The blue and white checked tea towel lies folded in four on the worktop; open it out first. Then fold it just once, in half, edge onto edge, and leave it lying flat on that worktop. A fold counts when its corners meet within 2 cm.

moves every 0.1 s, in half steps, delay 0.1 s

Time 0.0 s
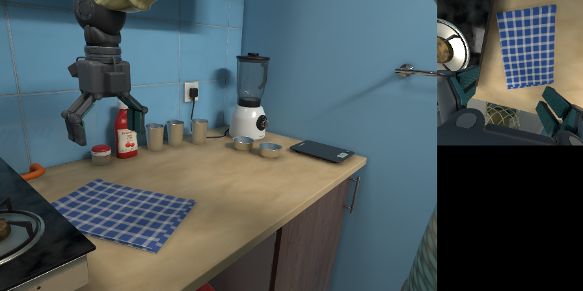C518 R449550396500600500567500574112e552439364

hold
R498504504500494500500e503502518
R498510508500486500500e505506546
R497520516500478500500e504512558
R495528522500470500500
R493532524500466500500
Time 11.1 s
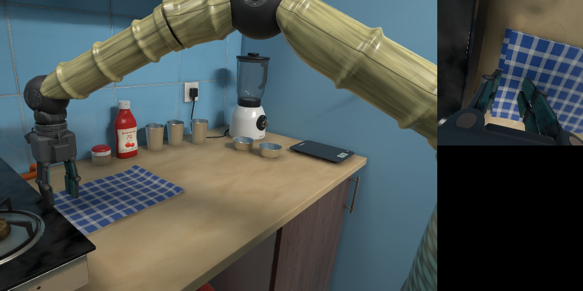C518 R411592414500600500567500575042e518486391

R500500498
hold
hold
hold
R502532492500498500500
R504558486500496500500
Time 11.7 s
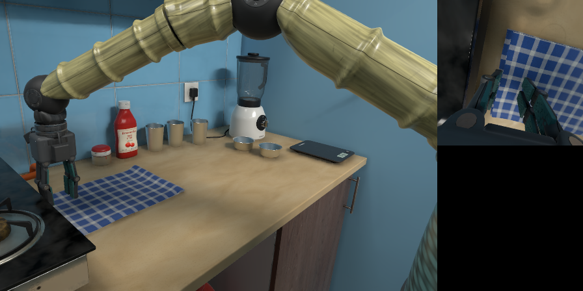C518 R411592414499600500567500575042e518486392

R504548490500496498500
R502514498
hold
hold
hold
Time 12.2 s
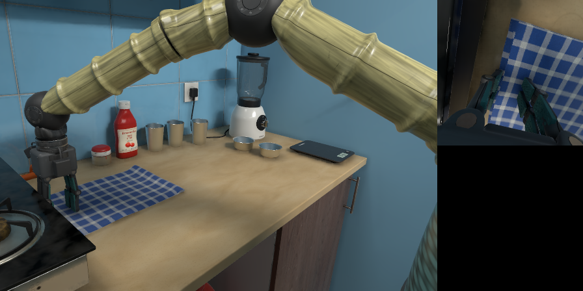C518 R411600412500600500565500576042e517489391

R500502500
R500504498
R500506498
R500506500
R500504500
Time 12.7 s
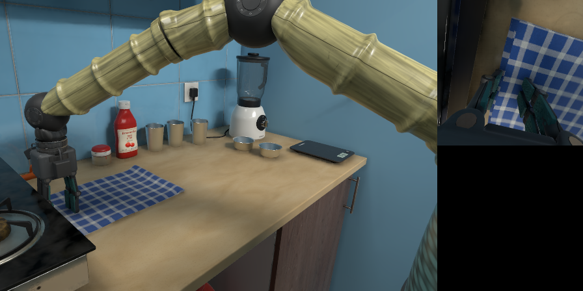C518 R411601412500600500565500576042e517489391

R500506500500500500490
R500506502
R502506502500500500490
R502506502498500502490
R502506502498500502490
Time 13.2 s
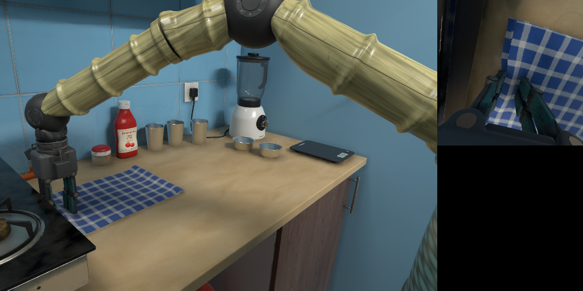C518 R411601413500600500565500576027e517489392

R502506504500500500490
R504506502500500498490
R504506502500500500493
R504506504500500500494
hold
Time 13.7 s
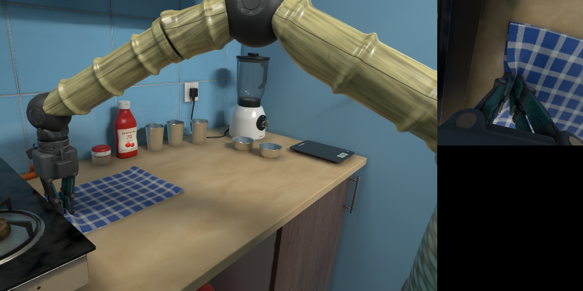C518 R412600413500600500565500576006e517488392

hold
hold
hold
hold
hold
R504482506
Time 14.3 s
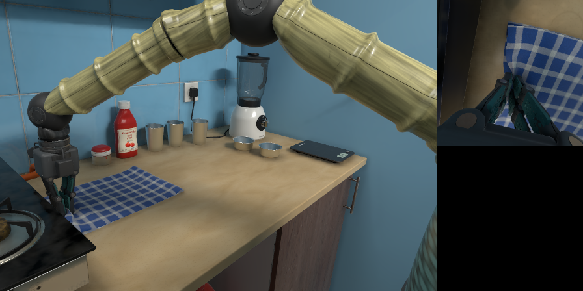C518 R412601413500600500565500576006e517489392

R508462510
R510448510
R510446508500500500495
R506464506
hold
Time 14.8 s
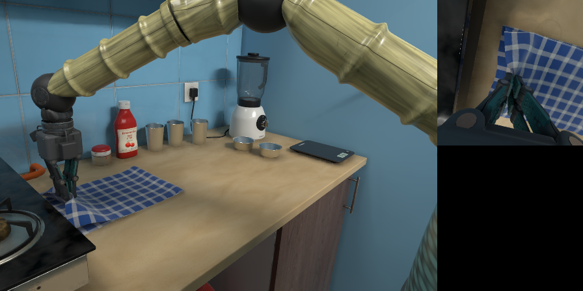C518 R414589416500600500565500576003e521482392

hold
hold
hold
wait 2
R508476510
R519452519
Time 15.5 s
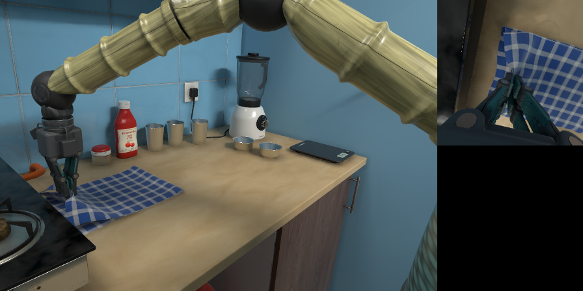C518 R414589416500600500565500576003e522481392

R531428535
R540420547500498500500
R548422558
R556432564
R560440570e557462540
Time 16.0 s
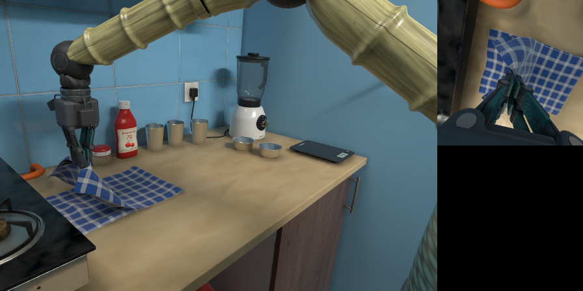C518 R423572426500600500564500576003e532471396

R562450574
R567460578
R569468580
R571476582
R571482582
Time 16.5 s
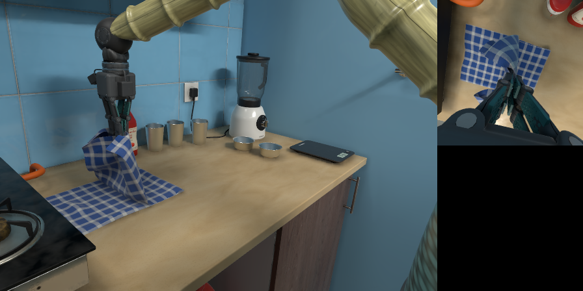C518 R440559446500600500565500576003e547462407

R571488584500500500500
R571496584e554496546
R571504584e552502546
R571508584e547504542
R571512582e545506543
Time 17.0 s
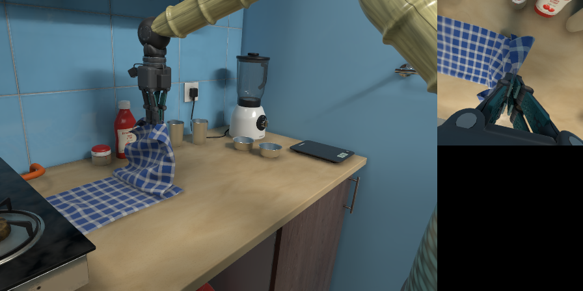C518 R462558471499600499565501576003e564460421

R569518580
R569528580
R567534580
R567540576
R565546576
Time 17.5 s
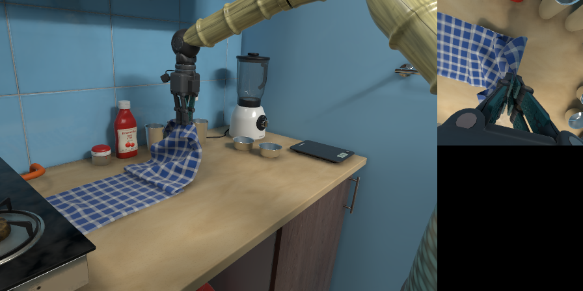C518 R479564491500600499565501576003e573462430

R562552572e531532545
R560558570e529536545
R556566566e523538541
R550574560e517542539
R544582553e511546538
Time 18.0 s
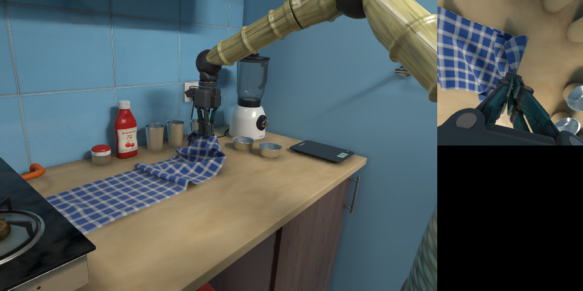C518 R496579510500600499564501576003e581472442

R539586545e507548536
R529572531e505540528
R517548519502500500519
R506522508
hold
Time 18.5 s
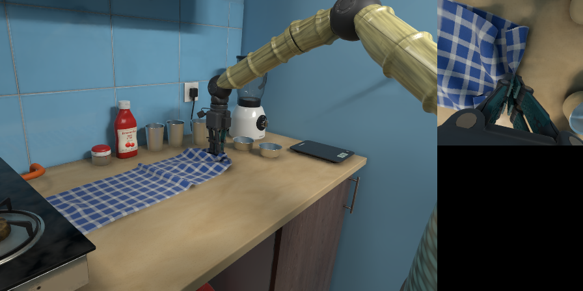C518 R505599521500600499564500576012e583483450

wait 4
R500498498
hold
R498498498
hold
hold
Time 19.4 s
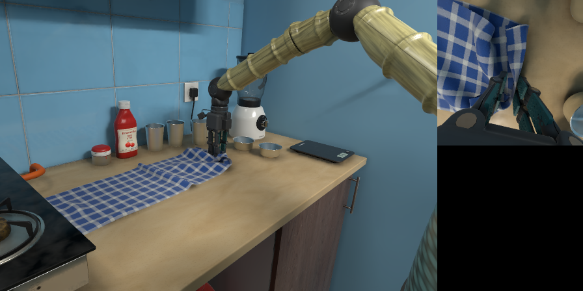C518 R505599521500600500564500576022e583483450

hold
R506498506
R512498512
R519498521
R523496527
R525494527
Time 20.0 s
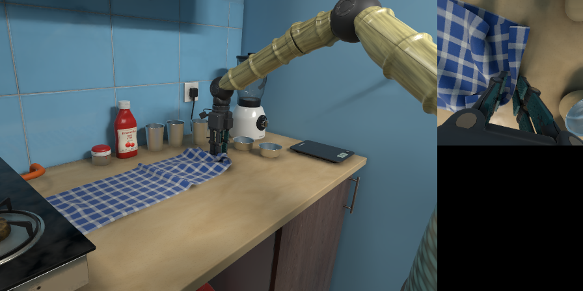C518 R508599525500600500564500577022e585484452

R525488525
R523462523
R519436521
R512432514
R506446506
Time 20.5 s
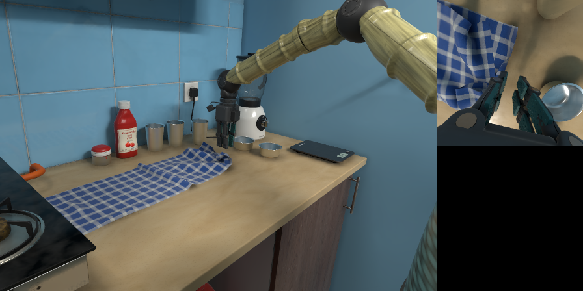C518 R514589531500600500564500576022e590481451

R502472502
hold
hold
hold
hold
R495502476500496500503
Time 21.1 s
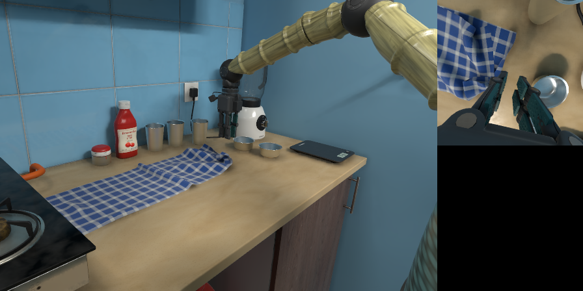C518 R515584532500600500564500576022e590480451

R491508454500488500509e514480492
R486510430500482500500
R483514415500478500506
R481516407500476500500
R483516411500476500500
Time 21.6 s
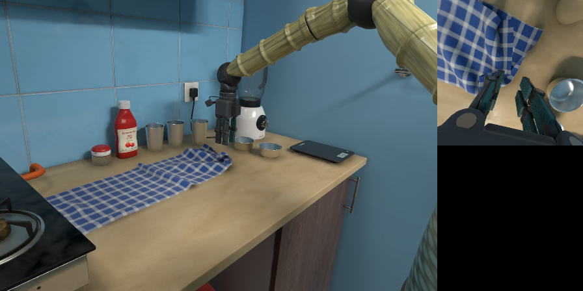C518 R512587518500600500555500584038e592474448

R488512430500482500500
R490508450500488500500
R495504474498494500500
R498500492498498500503
R500500500
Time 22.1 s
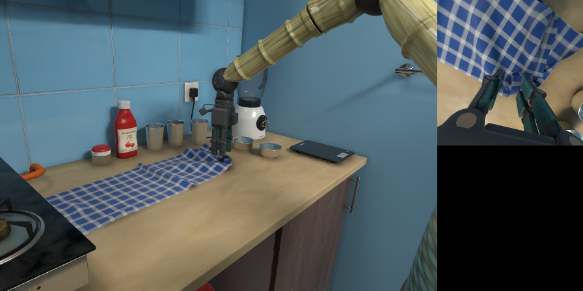C518 R509590502500600500542500591037e592468443

hold
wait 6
R500500500
hold
hold
hold
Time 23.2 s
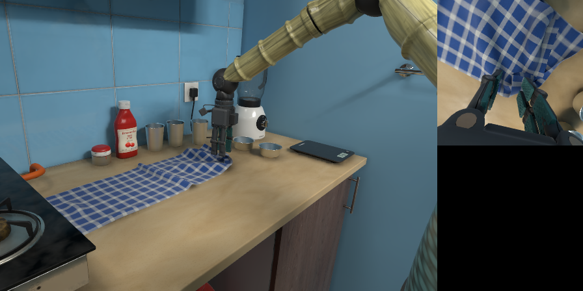C518 R509590502500600500542500591040e592468444

R494498500500492500505
R488498500500482500514
R482500501500472500500e502518514
R478500501500466500509e501522516
R474500503500464500500e496522514
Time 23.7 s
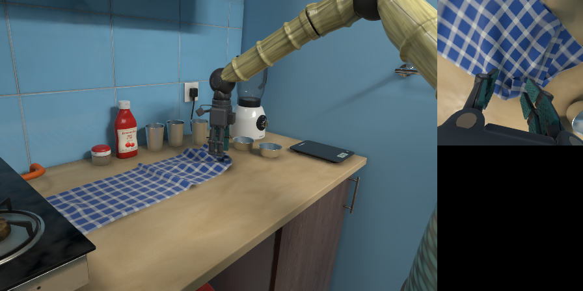C518 R506590502500600500527500596058e592471445

R474500501500464500509
R474502501502464500500
R474500503502464502509
R476502503500464500500
R476500503500464500508
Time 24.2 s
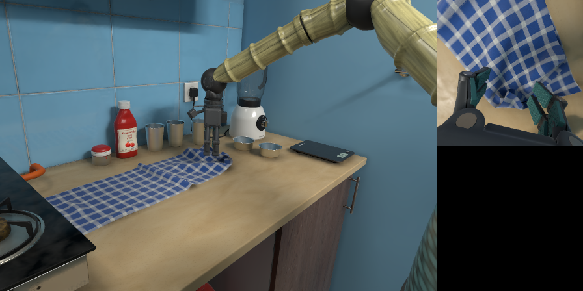C518 R499591503500600500493500600083e590476448

R476504501500464500500
R476508501500464500505
R478514503500464500500
R480520503500464502505
R480524505500464502500
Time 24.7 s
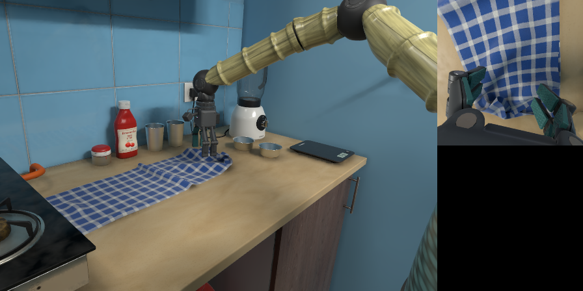C518 R493593504501600500460501591099e587482451

R482524505502464500505e493534516
R482526503502464500500e492532514
R486524504500466500500
R496522508500470502503
R510520514500478502500
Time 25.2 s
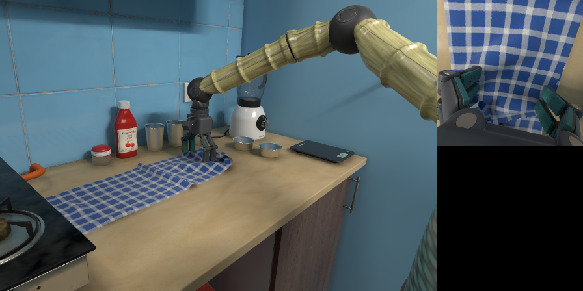C518 R488600506500600500432500573109e585490455

R529512519500488500500
R543504523
R549502522
R551502522
R551504524
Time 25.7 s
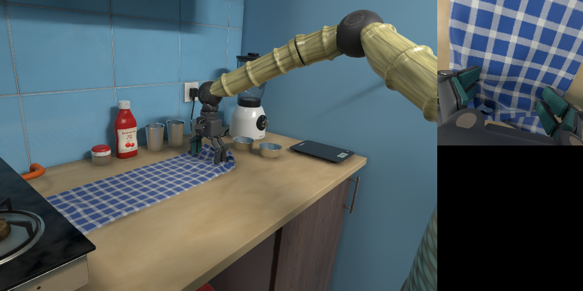C518 R498603511500600500426500567110e591492458

R549504524
R549504522e542506513
R547504522e542506511
R539502519
R526500513
